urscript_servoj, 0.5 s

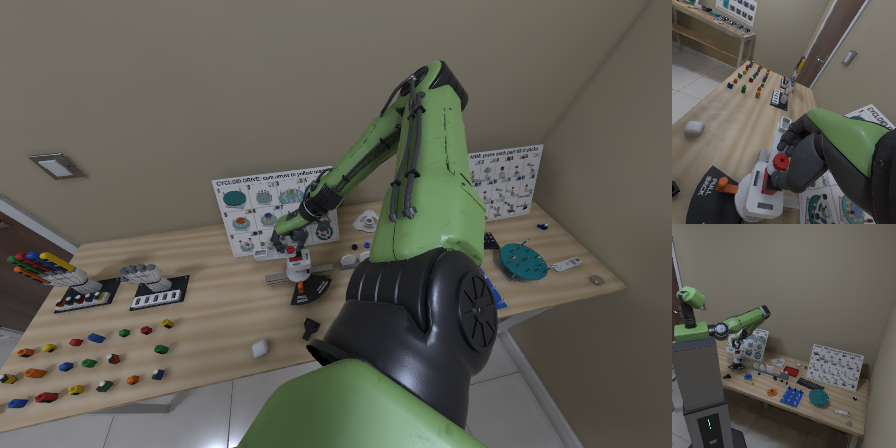R joints -48 108 114 2 91, 407 -313 193, -3 15 -99, 87 50 5, 30, tips 15 25 124, 24 70 126, 6 69 125, -10 41 62. Torso joints 806. Base. Head -58 50. Camera 91 -66 757, 34 -54 -77, -85 -53 0
servoj([-0.8366, 1.8934, 1.9948, 0.0327, 1.5820])
rq_move(176)
set_thumb([0.015, 0.025, 0.124])
set_index([0.024, 0.070, 0.126])
set_middle([0.006, 0.069, 0.125])
set_ring([-0.010, 0.041, 0.062])
set_torso([0.806])
set_base([0.000, 0.000, 0.0000])
set_head([-1.0108, 0.8728])

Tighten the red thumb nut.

servoj([-0.8734, 2.0323, 1.9686, 0.1381, 1.2990])
rq_move(173)
set_thumb([0.015, 0.024, 0.125])
set_index([0.024, 0.071, 0.125])
set_ring([-0.010, 0.040, 0.066])
set_base([0.000, 0.000, -0.0003])
